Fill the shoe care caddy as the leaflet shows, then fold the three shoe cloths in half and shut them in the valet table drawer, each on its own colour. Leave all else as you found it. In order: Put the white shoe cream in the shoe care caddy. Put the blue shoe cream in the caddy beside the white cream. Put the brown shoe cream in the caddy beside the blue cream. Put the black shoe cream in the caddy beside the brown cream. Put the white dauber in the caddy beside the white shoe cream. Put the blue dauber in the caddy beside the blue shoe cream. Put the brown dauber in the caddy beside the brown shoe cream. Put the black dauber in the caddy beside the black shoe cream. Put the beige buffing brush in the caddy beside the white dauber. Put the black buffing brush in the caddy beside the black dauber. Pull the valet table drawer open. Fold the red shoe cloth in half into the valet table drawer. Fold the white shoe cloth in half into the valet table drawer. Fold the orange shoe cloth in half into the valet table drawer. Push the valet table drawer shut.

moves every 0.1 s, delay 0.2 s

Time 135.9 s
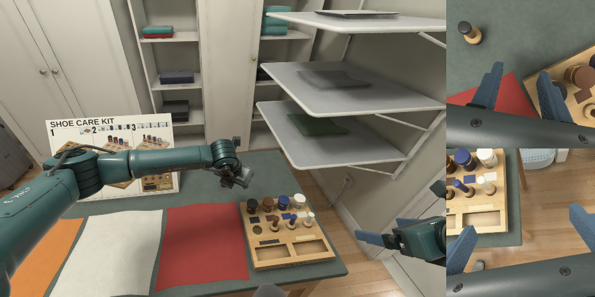C538 R590604313484579559597500526110e633542216 L509620364522589539587500450041e426564318 E512538

L480502521500495500500
L486501514500496500500
L493500507
L498500502
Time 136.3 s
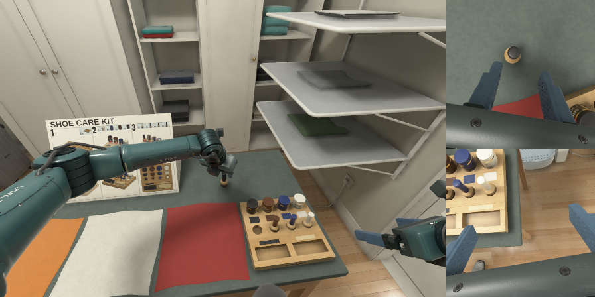C538 R590604313484579559597500526110e633542216 L498621376518590540591500460044e423562317 E512538

hold
hold
L502508503500500501497
L504517507500500500494
L505523510500500500496
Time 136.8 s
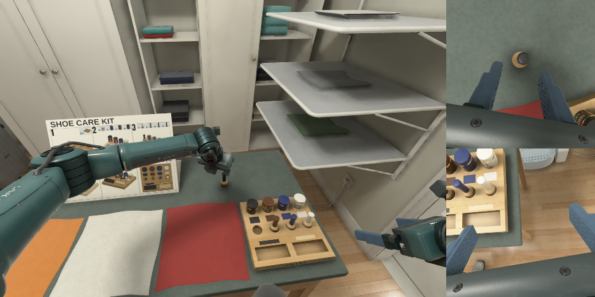C538 R590604313484579559597500526110e633542216 L496621378517590540592500461044e422562317 E512538

L506524512501500500496
L506521510
L504516508500500500500
L502508505
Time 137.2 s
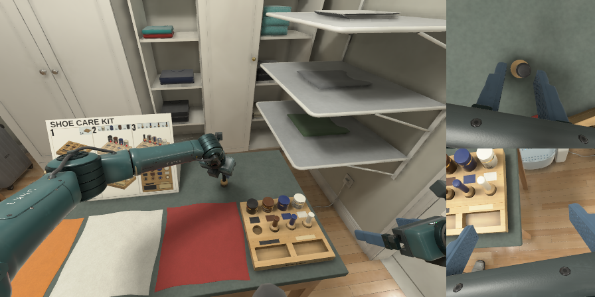C538 R590604313484579559597500526110e633542216 L498630382517590540592500461034e428566317 E512538

L501503501
hold
hold
L500500500500500500494
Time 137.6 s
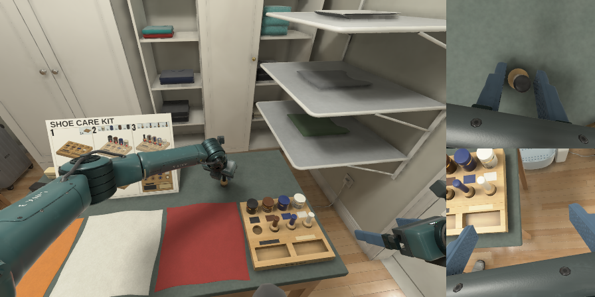C538 R590604313484579559597500526110e633542216 L499635384517590540592500461034e432567317 E512538

hold
L500500500500500500494
L500499500500500500494
hold
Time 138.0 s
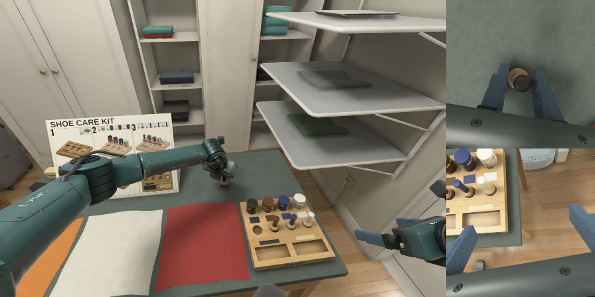C538 R590604313484579559597500526110e633542216 L499635384517590540592500461027e432567317 E512538

L500500500500500500494
hold
L500500500500500500494
hold
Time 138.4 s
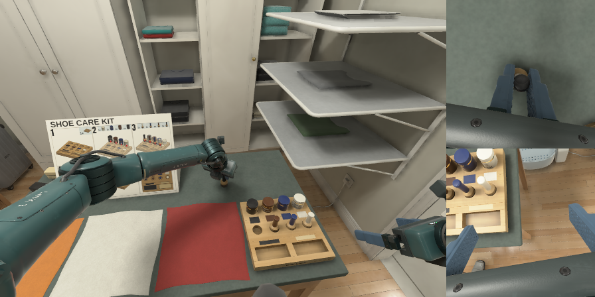C538 R590604313484579559597500526110e633542216 L499635384517590540592500461016e432567317 E512538

hold
hold
L500500500500500500495
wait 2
L500491500
L500480500
L500468500
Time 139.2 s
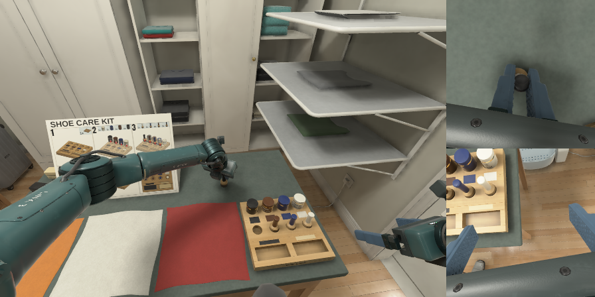C538 R590604313484579559597500526110e633542216 L499634384517590540592500461015e432567317 E512538

L501462498
L505460490500501500500
L511465479500504500500
L516479468500506500500
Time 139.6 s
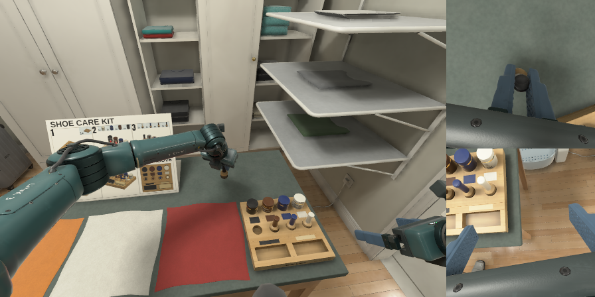C538 R590604313484579559597500526110e633542216 L499620383517590541592500461015e429562319 E512538

L520493460500508500500e497503498
L523501455500509500500
L523503455499508500500
L523503454499508500500
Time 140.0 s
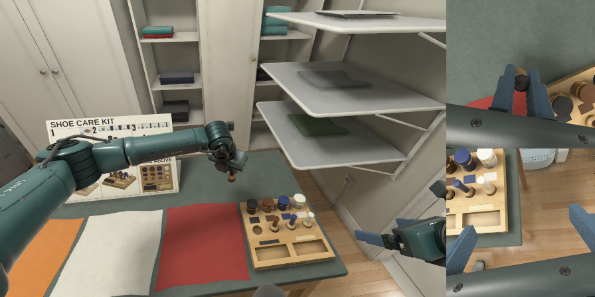C538 R590604313484579559597500526110e633542216 L507613368521590539588501452015e426559319 E512538

L523502454500509500500
L522501453500509500500
L521502456500508500500
L519507463499507500500
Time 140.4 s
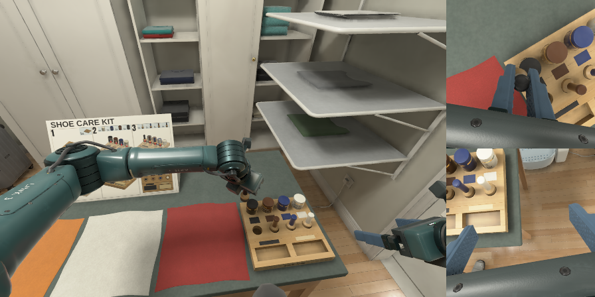C538 R590604313484579559597500526110e633542216 L517614348526590536581500441015e428562319 E512538

L515512472499506500500
L509519484
L505523494
L502522499
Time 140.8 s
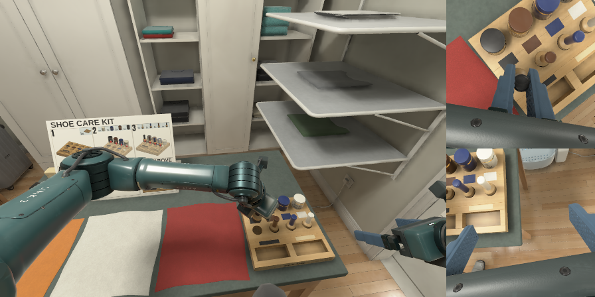C538 R590604313484579559597500526110e633542216 L525617334529590533575500434015e433565319 E512538

L501518500
L500511500
hold
hold
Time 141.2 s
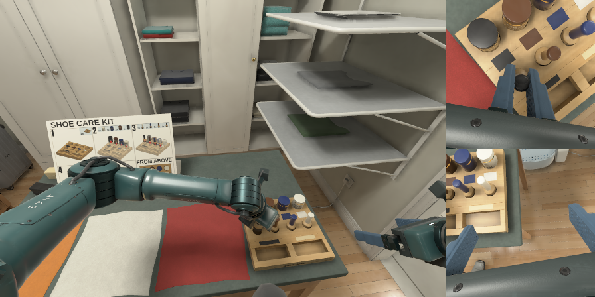C538 R590604313484579559597500526110e633542216 L525626333529590533575500434015e434569317 E512538

hold
L500503501
L500507500
L500508500
L499507500
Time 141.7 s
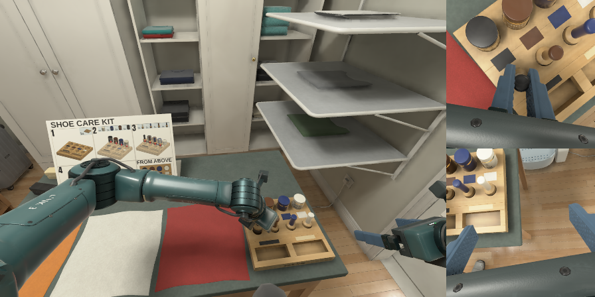C538 R590604313484579559597500526110e633542216 L525628333529590533575500434015e434570317 E512538

L499507499
L499507499
L500507500
L500506500
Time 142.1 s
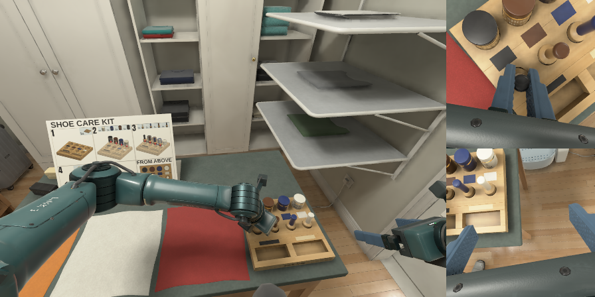C538 R590604313484579559597500526110e633542216 L525631333529590533575500434015e434571316 E512538

L500503500
hold
hold
L500503500500500500516
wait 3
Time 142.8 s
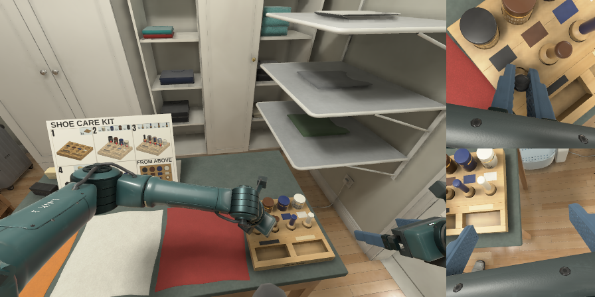C538 R590604313484579559597500526110e633542217 L525632333529590533575500434015e435572316 E512538

hold
hold
hold
hold
hold
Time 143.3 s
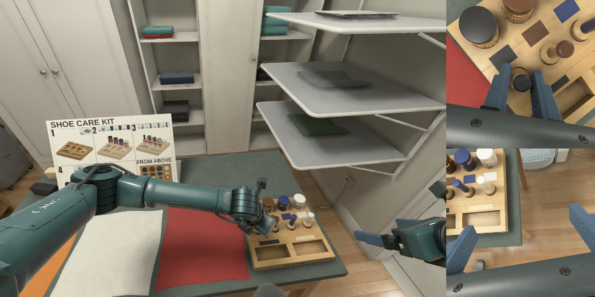C538 R590604313484579559597500526110e633542216 L525633333529590533575500434029e435572315 E512538

hold
L499491499e498500500
L498482498
L498474498
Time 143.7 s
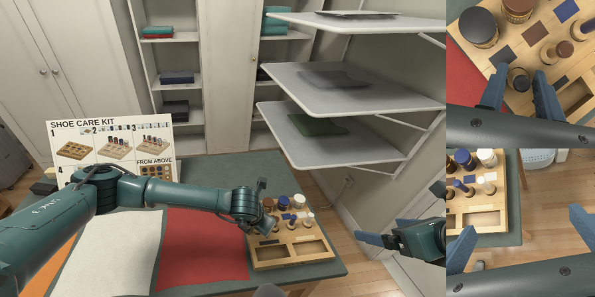C538 R590604313484579559597500526110e633542216 L525633333529590533575500434031e435572315 E512538

L496470500500500500504
L486474503500497500500
L474481507501494500512
L463489512502492500500
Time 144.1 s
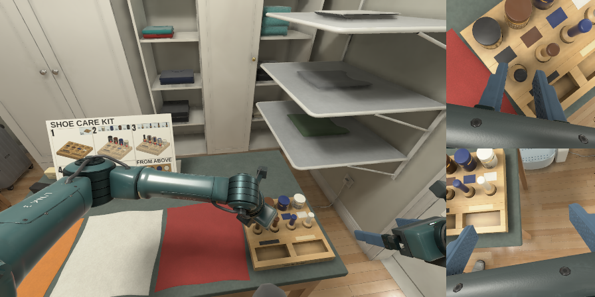C538 R590604313484579559597500526110e633542216 L523621332529590533575500434035e433568317 E512538

L456494517502491499508
L452496518502490499500
L452496518502490499508
L453495518502491500500
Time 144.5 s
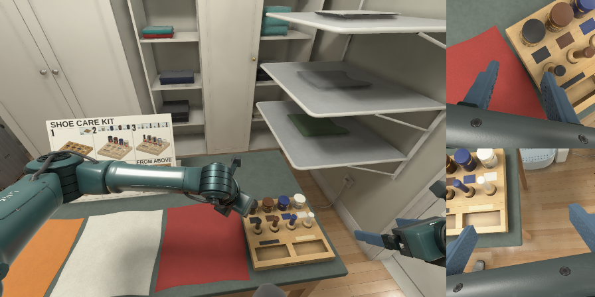C538 R590604313484579559597500526110e633542216 L506616338525588539583501444051e419564316 E512538

L454495518502491500507
L455495518502490499500
L455496518502490499508
L454496517502490500500
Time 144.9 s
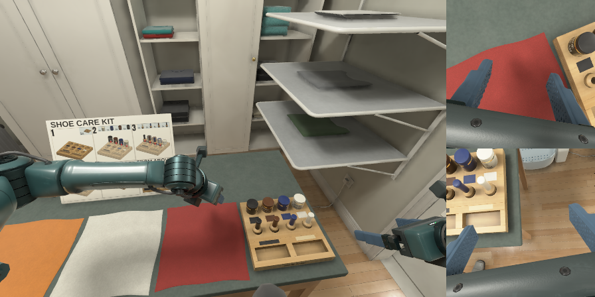C538 R590604313484579559597500526110e633542216 L486614346520587545590502457066e402560309 E512538

L453496517502490500508
L452495517503490499500
L452494517503490499508
L453494517502490500500
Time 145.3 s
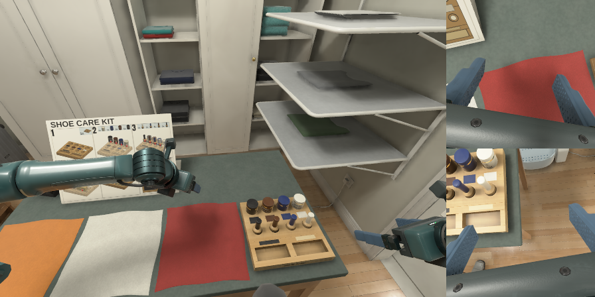C538 R590604313484579559597500526110e633542216 L465612353514585550596502471082e389556300 E512538

L453494518502490500508
L452494518502490499500
L452495517502490499507
L456496515502491500500
